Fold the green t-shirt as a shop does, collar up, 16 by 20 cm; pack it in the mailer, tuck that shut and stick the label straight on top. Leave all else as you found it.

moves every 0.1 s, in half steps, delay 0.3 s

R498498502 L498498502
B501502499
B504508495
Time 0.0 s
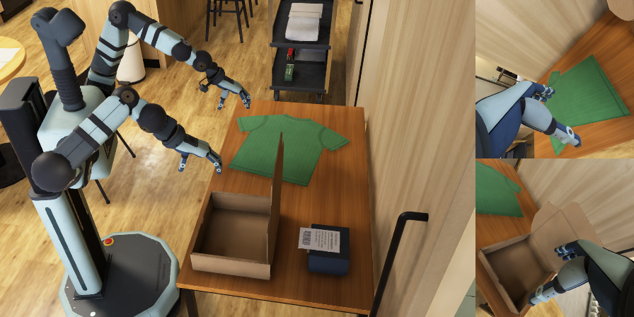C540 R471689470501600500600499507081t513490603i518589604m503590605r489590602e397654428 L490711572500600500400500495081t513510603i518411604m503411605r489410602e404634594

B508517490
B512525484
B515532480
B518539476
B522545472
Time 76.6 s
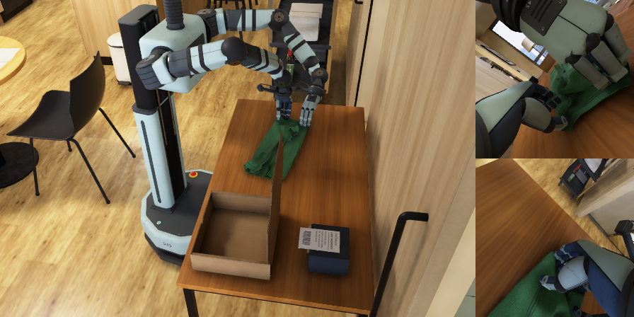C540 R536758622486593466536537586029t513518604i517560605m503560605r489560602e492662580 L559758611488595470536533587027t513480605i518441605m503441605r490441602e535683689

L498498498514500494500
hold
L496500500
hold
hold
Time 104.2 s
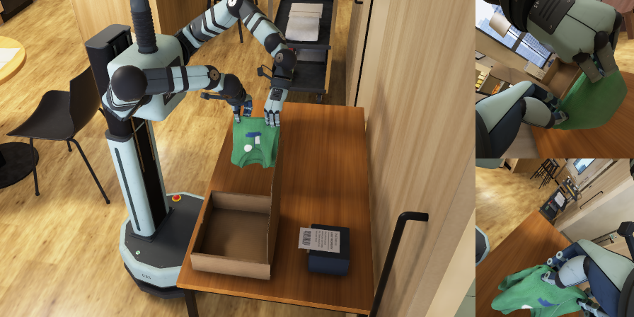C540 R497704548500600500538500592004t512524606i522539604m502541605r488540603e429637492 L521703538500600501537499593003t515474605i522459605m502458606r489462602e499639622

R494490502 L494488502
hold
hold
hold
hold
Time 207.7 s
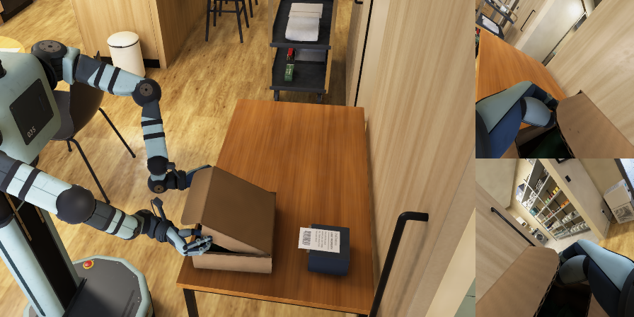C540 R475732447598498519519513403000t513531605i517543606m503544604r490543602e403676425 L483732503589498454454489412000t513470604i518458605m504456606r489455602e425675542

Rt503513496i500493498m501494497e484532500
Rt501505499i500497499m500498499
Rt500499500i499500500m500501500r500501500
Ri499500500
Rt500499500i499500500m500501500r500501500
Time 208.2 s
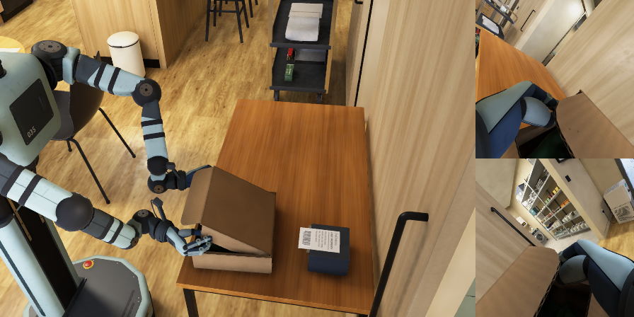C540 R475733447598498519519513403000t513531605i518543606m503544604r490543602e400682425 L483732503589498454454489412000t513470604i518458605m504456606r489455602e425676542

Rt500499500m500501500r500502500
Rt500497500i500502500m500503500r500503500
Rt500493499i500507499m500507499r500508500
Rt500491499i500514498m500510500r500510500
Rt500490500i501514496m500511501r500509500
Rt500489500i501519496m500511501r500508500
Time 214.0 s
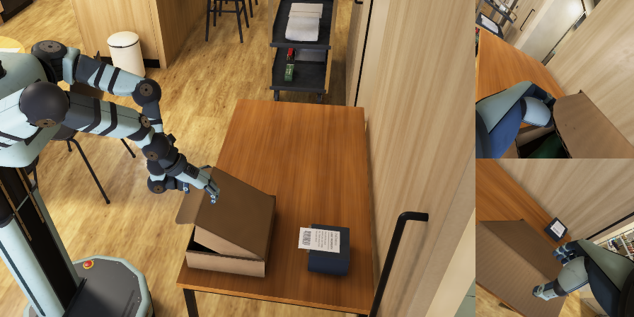C540 R471710469498599511598504480066t512500604i518578605m503578605r490579602e402615436 L482732502588498453453489412000t513470605i518459605m502457606r489456602e425675542

R500518510494496504500
R498516504498496502500
R498510502
hold
Lt502484494m502509494
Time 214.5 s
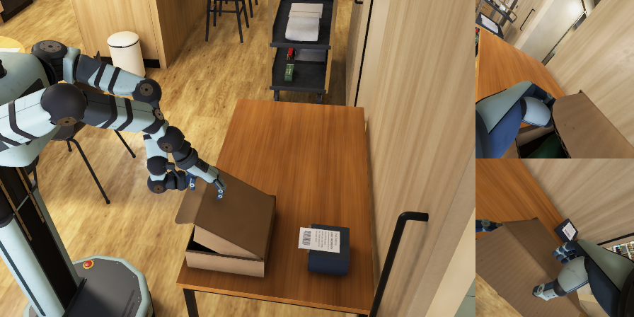C540 R473716477490599502599510487066t512500604i518578605m503578605r490579602e405623448 L482732503588498453453489412000t513470605i518459605m502457606r489456602e425675542

hold
hold
hold
R498498498
R498498496
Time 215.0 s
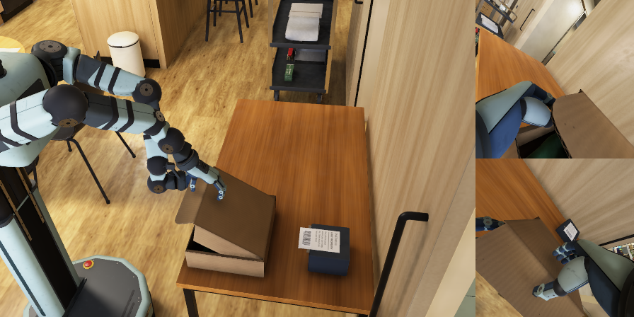C540 R473717477489599502599511488066t512500604i518578605m503578605r490579602e406624448 L482732503588498453453489412000t513470605i518459605m506457605r489456602e425675542

hold
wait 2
R496498498498502500500 Lt501491497i499502499m499505497r500502499
R494500498498504498500 Lt500499500i500501500m500501500r500501500
R492500498500504498500 Lt500501500i500499500m500499500r500499500
R490502498500504498500
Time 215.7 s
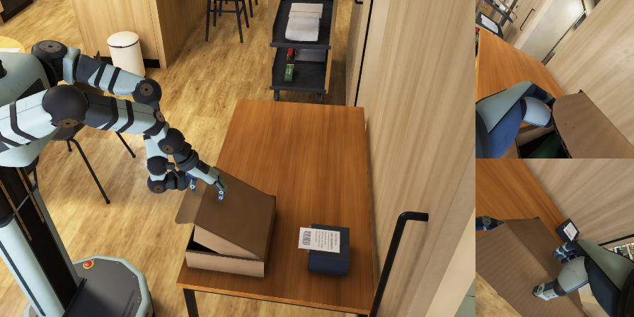C540 R473717476489599502599511488066t512500604i518578605m503578605r490579602e406624448 L482732503588498453453489412000t513470605i518459605m506457605r489456602e425675542

R490502496500504498500 Lt500500499i500498501m500499500r500498500
R490502496500504498500 L496498500500500502500i500497501m500498500r500498500
R492500496498504500500 Lt500504500i500492501m501495500r500495500
R492500496498504500500 L496498500t500508500i500490499m500491500r500492500
L490498502502500504500t500510500i500484499m499488500r500492500
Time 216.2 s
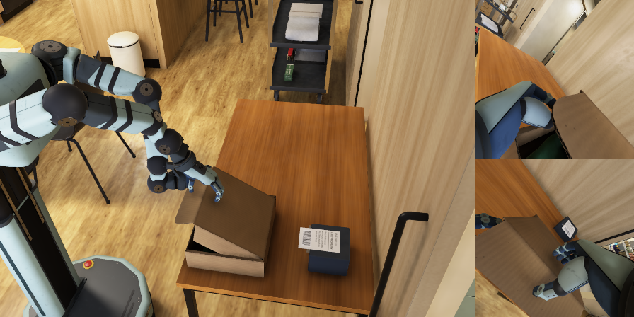C540 R472718476491600502598509484066t512500604i518578605m503578605r490579602e406624448 L482732503588498453453489412003t513472605i518458605m506456605r489454602e425675542

L480498502502500508500i500486500m498490501r500491500
L472496502502500510500t500503500i500491500
L468496505502500510500t500499500m498497500
L470498507502500510500
L472498506502500512500
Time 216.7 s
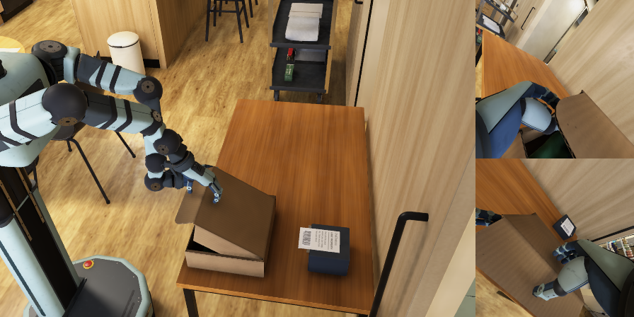C540 R471718475491600501598509482066t512500604i518578605m503578605r490579602e405623448 L480732503588503453454487412027t513482604i518442606m505443605r489443602e425675545

L476496508502500514500
L480494512502500514500
L482494516502500512500
L486494520502500512500
L494490526502500514500
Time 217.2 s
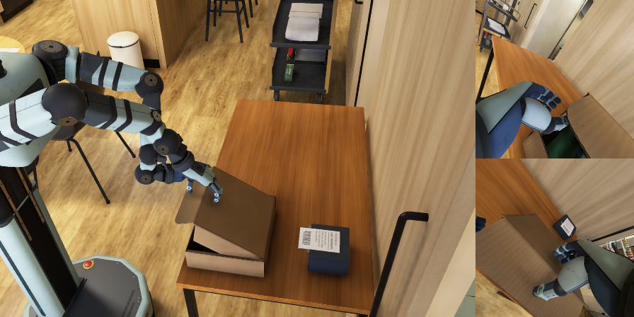C540 R471718475491600501598509482066t512500604i518578605m503578605r490579602e405623448 L473732505587515453456484412027t513481604i518441606m503441605r489441602e424676554

L501486532502500514500
L505482538502500514500
L509478542502500516500
L513476538502500514500
L515476532502500512500
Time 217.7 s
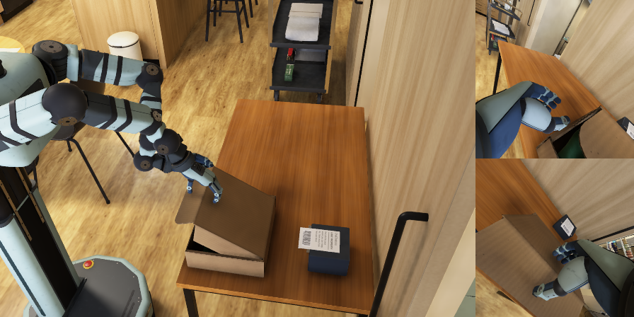C540 R471718476491600501598509482066t512500604i518578605m503578605r490579602e405623448 L471730513584527454458480412027t513481604i518441605m503441605r489441602e423675566

L520474528502500512500e494482526
L524472524502500510500e494480518
L530468521502500510500e496478516
L530470517502500510500e498478512
L518480510
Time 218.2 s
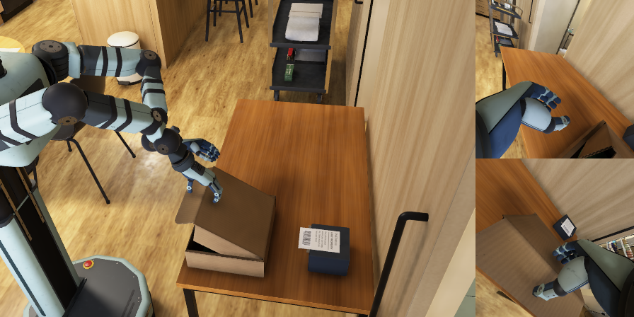C540 R471718476491600501598509482066t512500604i518578605m503578605r490579602e405623448 L476724523580538454460477411027t513481604i518441606m503441605r489441602e420670578

L504490502
hold
hold
hold
hold
L496498496
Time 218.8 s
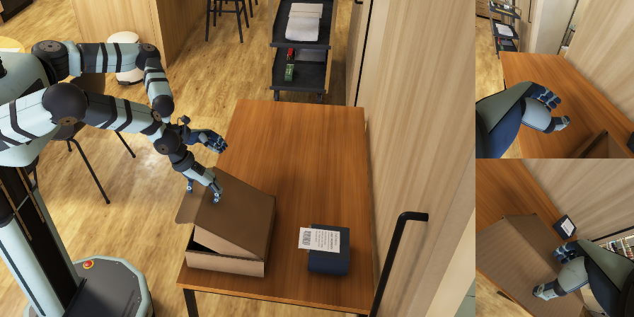C540 R471718476491600501598509482066t512500604i518578605m503578605r490579602e405623448 L482719526578543454461476411027t513481604i518441605m503441605r489441602e420666582

L496498494
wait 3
R496500498502498500500t500504500i500496500m500496500r500496500 L502492498
R494504498i500498500m500499500 L506484498
R494504498502500494500t501509500i500495500m500497500 L512476498
R494504498500500490500t500501500i500499500 L516472498
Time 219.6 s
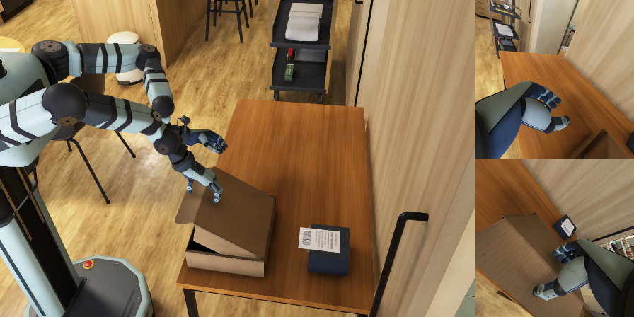C540 R471718476491600501598509482066t512500604i518578605m503578605r490579602e405623448 L482719525578543454461476411027t513481604i518441606m503441605r489441602e420666581

R494504498498500488500 L518466498
R494504498498500486500 L520464498
R494506498496500486500 L522462498
R496508498496500484500 L524460496
R496508500498500484500 L524462498
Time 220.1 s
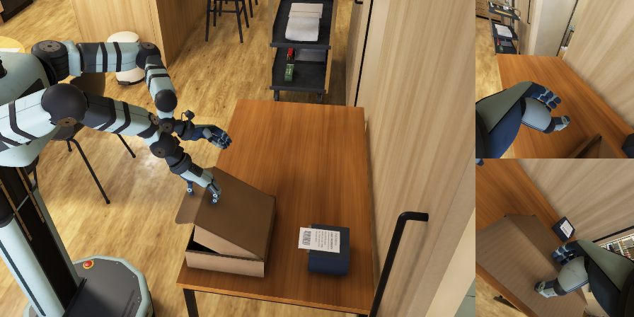C540 R470719476497600501598503483057t513505604i518574605m503575605r490575602e405623448 L486713525578543454461476411027t513481604i518441605m503441605r489441602e420664581

R496506500498500484500 L522464498
R496506498498500484500 L520466498
R496506498498500486500 L516470496
R498506498498500488500e506516502 L512476498
R498504498498500490500 L510482498
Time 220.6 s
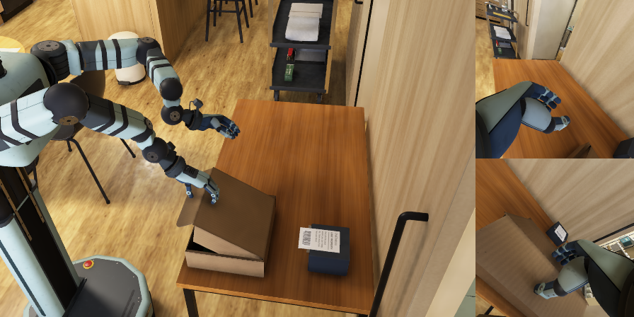C540 R470721476512599498598488483059t512503604i518575605m503575605r490575602e406624450 L493703525578543454461476411027t513481604i518441605m503441605r489441602e422659580

Rt501502500 L504488498
hold
L496498498500498500500
Rt500503501
L498498498
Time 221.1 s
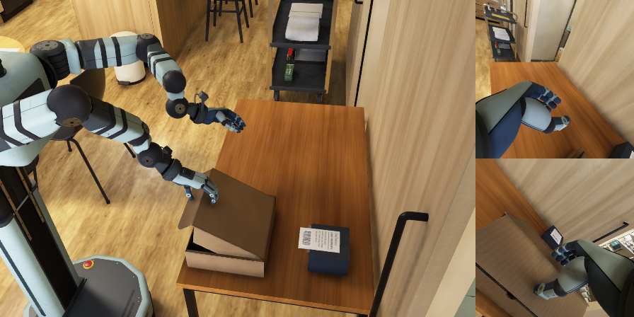C540 R470722476521598497596479483060t512502604i518575605m503575605r490575602e406626451 L497698525578543454461476411027t513481604i518441605m503441605r489441602e422656579

Rt500504500i500498500m500498500r500498500
R498504500500502502500t500502500i500499500m500499500r500497500
R500508502500502504500t500506500i500496500m500498500e506518496
R500510502500502496500t501512500i500493500m500496500e506520496
R498508500498502486500t501516500i500491500m500495500e506524500
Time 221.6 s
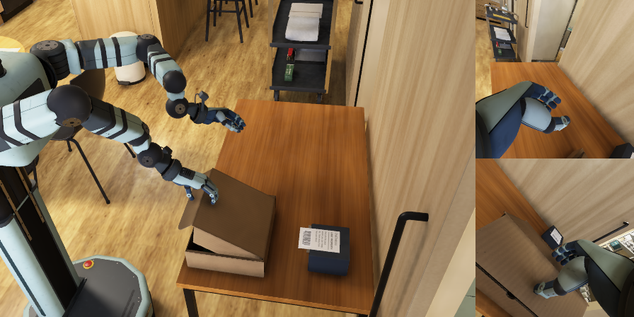C540 R470722476521598496596479483059t513503605i518574605m503575605r490574602e406626451 L497698525578543455462476411027t513481604i518441605m503441605r489441602e423656579

R496508500498500482500t501509500i500495500m500497500r500495500e508528498
R496508498498500482500i500495500m500496500r500492500e506526502
R498508498496500482500t500504499i500494500m500495500r500490500e506530506
R498508498496500482500i500495500e506532504
R498508498498500484500t500503500m500497500r500495500e506530500
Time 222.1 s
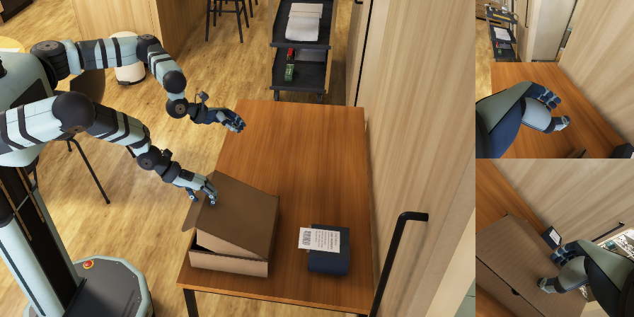C540 R471724476527596495594473482042t513514605i518568605m503570605r490571602e408631450 L497698525578543455462476411027t513481604i518441606m503441605r489441602e423657579

R498506498498500488500t500502500m500498500r500496500e504524498
R498502498498500492500i500498500m500498500
Ri500498500m500498500r500497500
Rt500494500i500507500m500507500r500513500
Rt500501500i500498500m500499500r500501500
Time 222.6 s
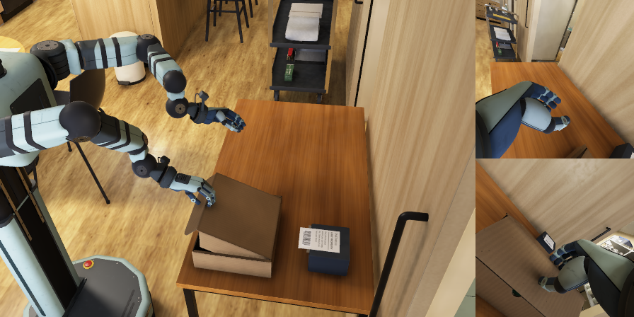C540 R471726476540591493590459483036t513516604i518563605m503564605r490560602e409638451 L497698525578543455462476411027t513481604i518441606m503441605r489441602e423657579

Rt500497500i500501500m500501500r500501500
R498494498500494502500t500496500i500502500m500502500r500501500
R498488498500490506500t500490500i500510500m500509500r500511501
R496486496500486508500t500488500i500514500m500513500r500514500
R494486498500484508500t500489500r500512500
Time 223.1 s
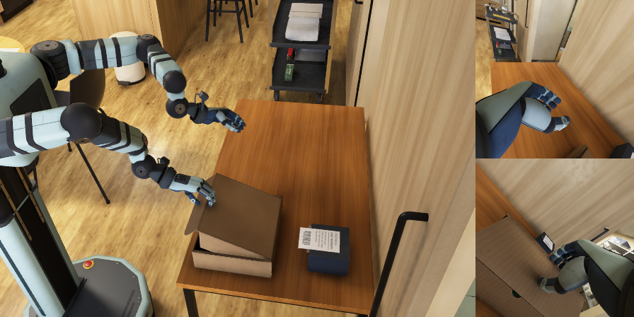C540 R471726476541591492589458483038t512514605i517563606m503565605r490563602e409638451 L497698525578543455462476411027t513481604i518441605m503441605r489441602e423657579

R494488500500482508500t500494500r500507499
R494492500500482510500
R494496502500480510500
R494496504500480510500
R494496506502482510500
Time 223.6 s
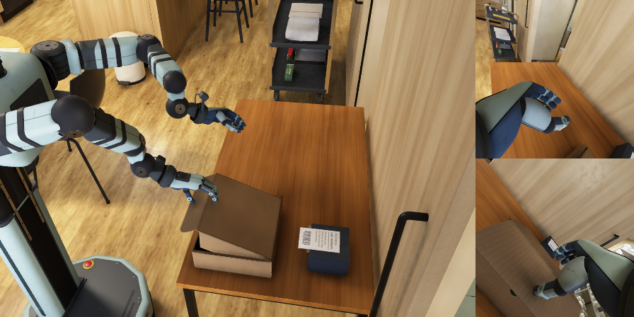C540 R470723476536593497593464496066t512500605i518578606m503578605r490578603e408630447 L497698525578543455462476411027t513481604i518441606m503441605r489441602e423657579

R496496508502482510500
R494500508500482508500
R494498510500482508500
R494498510500484508500
R496496508500488506500
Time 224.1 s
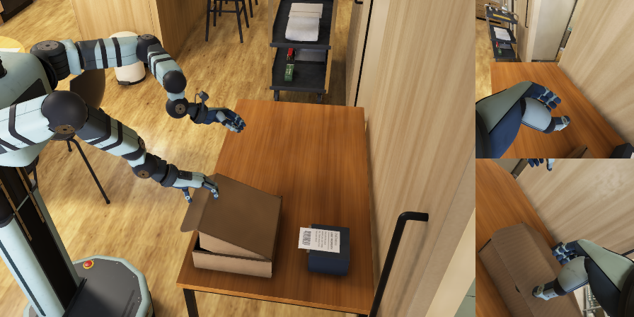C540 R469723478526596503596473513066t512499605i518578606m503578605r490579602e406625443 L497698525578543455462476411027t513481604i518441606m503441605r489441602e423657579

hold
hold
hold
hold
hold
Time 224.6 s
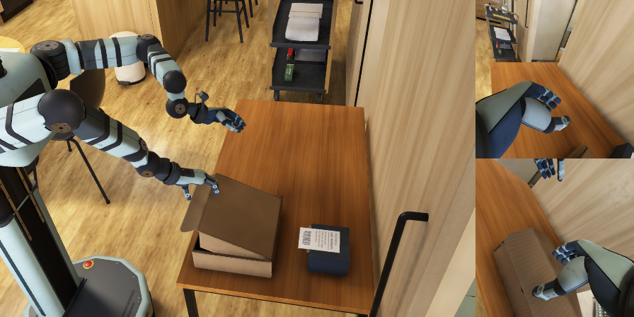C540 R469723481520598505595479524066t512499605i518578606m503578605r490579602e406623442 L497698525578543455462476411027t513481604i518441605m503441605r489441602e423657579

R496502498
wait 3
R496498500500498500500
R494498502 B501501498
R494498504 B503501497
R492498506500498500500 B504502495
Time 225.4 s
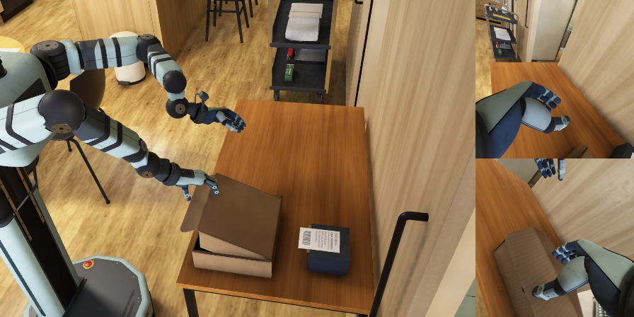C540 R468723481520598505595479524066t512499605i518578606m503578605r490579602e406624442 L497698525578543455462476411027t513481604i518441606m503441605r489441602e423657579

R490500508 B505503493
R486500510500496500500 B506504491
R484498512500496500500 B507504490
R482496514500496500500 B509505489
R480498516502494500500 B510505488
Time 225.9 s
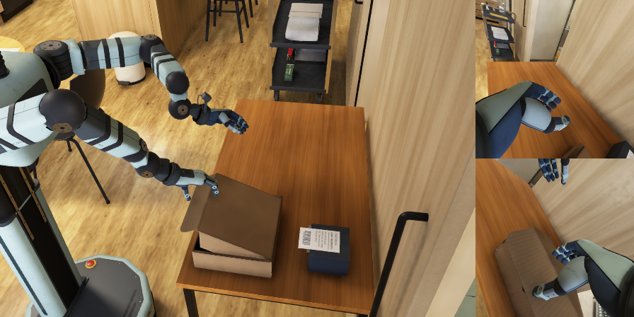C540 R468723481520598505595479525066t512499605i518578606m503578605r490579602e406623442 L499698523577543453460476412027t513481604i518441605m503441605r489441602e426657578

R478498518502494500500 B511506486
R476500520500494500500 B511506485
R474498520500494500500 B512506484
R472498522500494500500 B513507483
R472498522500492500500 B513507482
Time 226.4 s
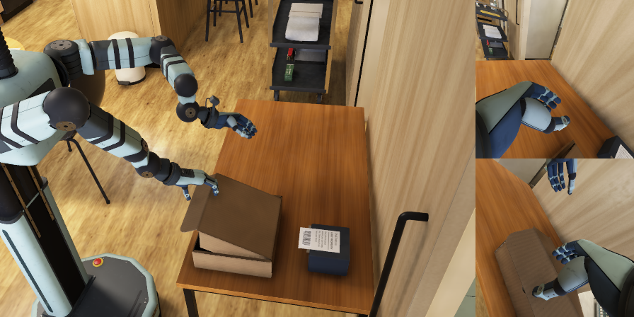C540 R468723481520598506595479525066t512499605i518578606m503578605r490579602e409622442 L506698516575543450456476414027t513481604i518441605m503441605r489441602e434657575

R474500524500492500500 B513507482
R472498524500492500500 B514508481
R470498525500492500500 B515508481
R470498525500492500500 B515508481
R470498525500492500500 B514508481
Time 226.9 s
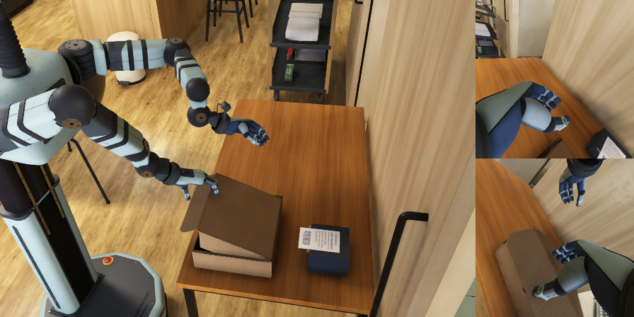C540 R468723481520598505595479525066t512499605i518578606m503578605r490579602e412621442 L515698507572543445450476417027t513481604i518441606m503441605r489441602e447657570

R470498525500492500500 B514508481
R470498525500494500500 B514507481
R472498524500494498500 B514507482
R474498522502492500500 B513507483
R474498522502492500500 B512507483
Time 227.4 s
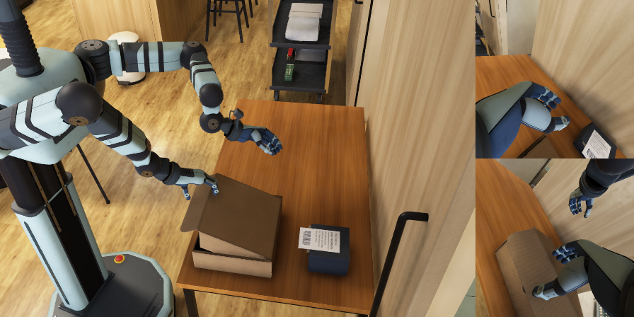C540 R468723481520598505595480525066t512499605i518578606m503578605r490579602e416619442 L524698496567543440444476421027t513481604i518441605m503441605r489441602e461657564

R476498520500494500500 B512507484
R476498518500494500500 B511506486
R478498518500496500500 B510505487
R480500516500496500500 B509505488
R482500512500496500500 B508505489
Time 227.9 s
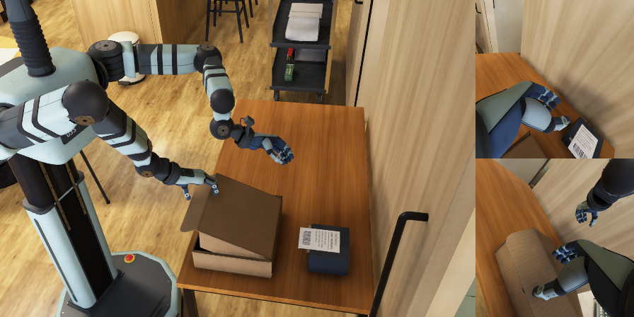C540 R468723481520598505595479525066t512499605i518578606m503578605r490579602e420618441 L530698485563543435439476424027t513481604i518441606m503441605r489441602e472657557

R484498512500496500500 B507504491
R486498510 B506503492
R490498506500498498500 B504502494
R492498504 B503502496
R492498504500498500500 B502501498
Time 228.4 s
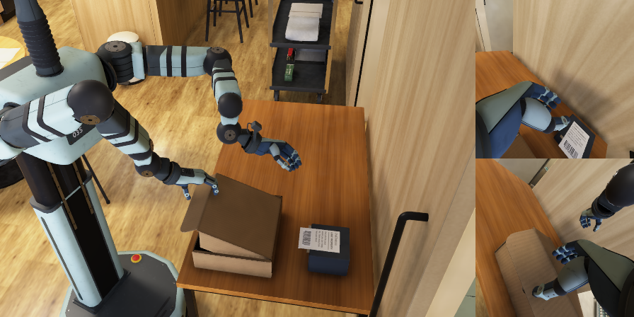C540 R468723481520598505595480525066t512499605i518578606m503578605r490579602e423618441 L535698479560543433436476427027t513481604i518441606m503441605r489441602e480657553

hold
hold
hold
L492516482502502508500
L489534464504504516500
L487540458504504518500
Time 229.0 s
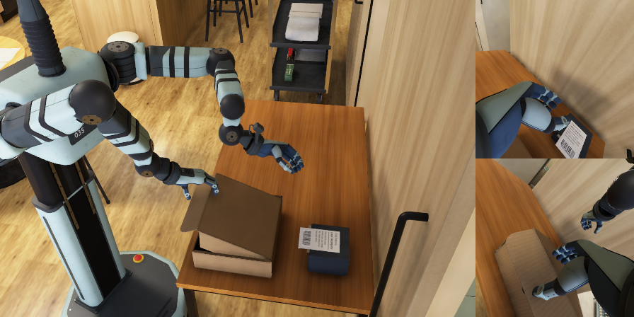C540 R468723481520598505595479525066t512499605i518578606m503578605r490579602e424618441 L536698477560543432435476428027t513481604i518441606m503441605r489441602e482657551

L487540460504504518500
L487538464504504518500
L489538468504504518500
L489538470504504518500
L489536470504502518500
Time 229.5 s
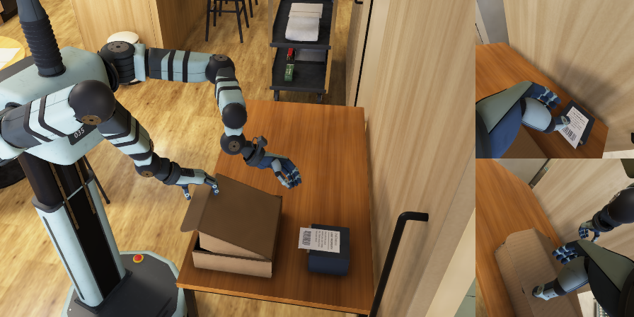C540 R468723481520598505595479525066t512499605i518578606m503578605r490579602e424618441 L534707469552552432437470429027t513481604i518441606m503441605r489441602e483659543

L492536472504502518500
L492536474504504520500
L492536478504504520500
L494534482504504518500
L494534484504504518500
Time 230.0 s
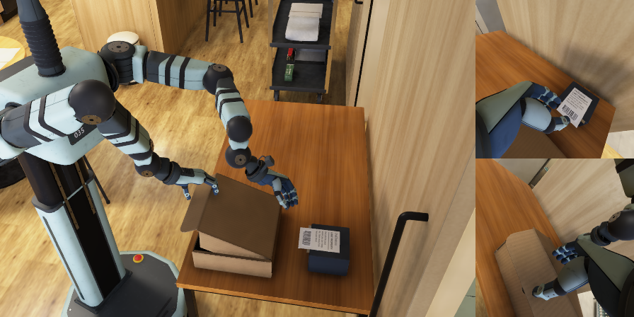C540 R468723481520598505595479525066t512499605i518578606m503578605r490579602e424618441 L531718460539563433441462429027t513481604i518441606m503441605r489441602e481661533

L496534486504504516500
L496534488502502510500
L494536490
L494536492
L496536492
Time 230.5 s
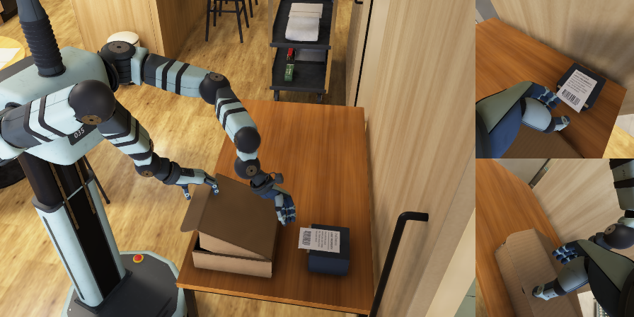C540 R468723481520598505595479525066t512499605i518578606m503578605r490579602e424618441 L530729455525571435445455430027t513481604i518441605m503441605r489441602e479664524

L496532494
L494530494
L494522496
L492518498
L490514498
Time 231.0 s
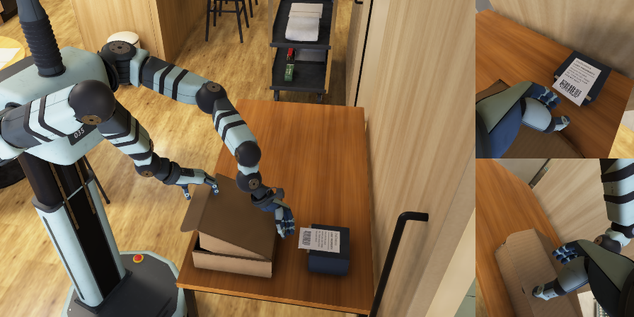C540 R468723481520598505595479525066t512499605i518578606m503578605r490579602e424618441 L530739452523572435446454430027t513481604i518441605m503441605r489441602e477668520

L488508500
L488502500
L488502502
L486500502e498510504
L488498502
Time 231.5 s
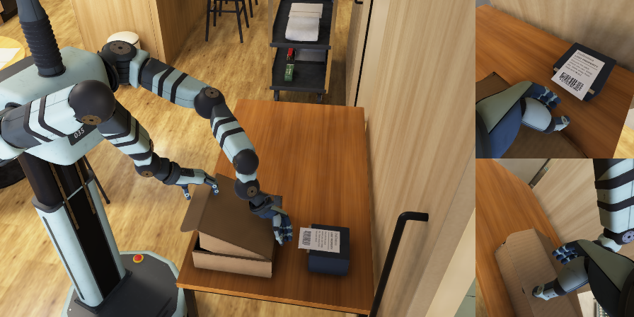C540 R468723481520598505595479525066t512499605i518578606m503578605r490579602e424618441 L528744451523572434446454430027t513481604i518441605m503441605r489441602e475671519

L492500502
hold
L496498500
hold
hold
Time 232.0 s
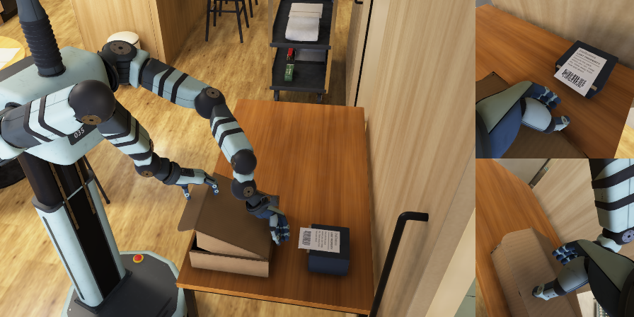C540 R468723481520598505595479525066t512499605i518578606m503578605r490579602e424618441 L526745452523572435446454430027t513481604i518441605m503441605r489441602e476672520

hold
Lr500499500
hold
R498504500500500498500
R500508498500502496500e506518486
R500510498502502494500e508526476
R500508498504500490500e508528476
R500508498504500486500e508530478 Lr500501500
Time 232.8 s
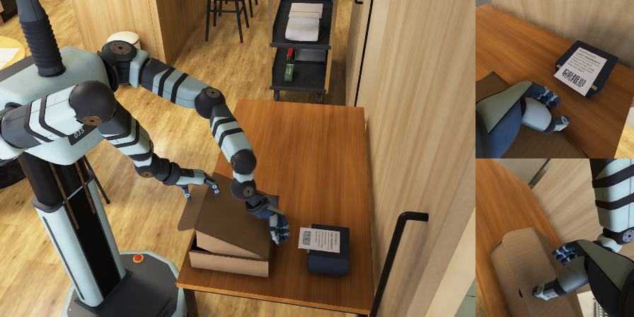C540 R468724481521598505594478525066t512499605i518578606m503578605r490579602e424618441 L526745452523572435446454430027t513481604i518441606m503441605r490440602e476672520

R500510498504500484500t500501500e508532480
R502510498504500484500e508532484
R504508496504500486500e506530488
R504508496504500486500e506526494
R506508498504500488500t500502500e508522502
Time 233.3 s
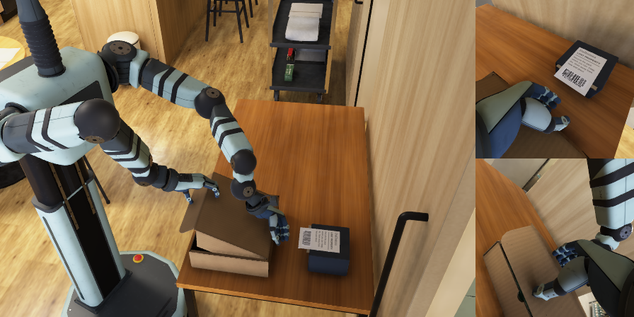C540 R470726480532594508591467523067t512499605i518578606m503578605r490579602e426626436 L526745452523572435446454430027t513481604i518441606m503441605r490441602e476672520

R508506498502500490500e506520502
R508506498e504516500
R508504498500500496500t499503500e502514496
R510504498e502512492
R510504498t499504500e500514488
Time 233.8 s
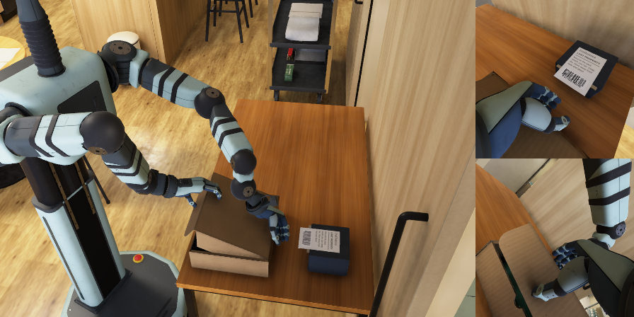C540 R472728480541590511588457522067t513498604i518578606m503578605r490579602e428632434 L526745452523572435446454430027t513481604i518441605m503441605r490441602e476672520

R510502498500500500500e498512484
R510502498t498505501e498512482
R508502498500500500500e498512484 Lr499500499
R506500498t497506501e500502492
R504500500500500502500
